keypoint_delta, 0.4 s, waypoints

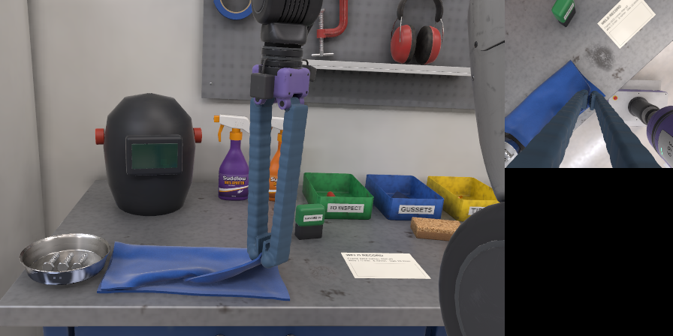R 45 359 739, -1 100 -1, 69 0 -72, 3. Camera 435, 1 28 96, 100 -5 0

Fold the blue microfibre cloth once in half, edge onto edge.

R518527488502501496497501504
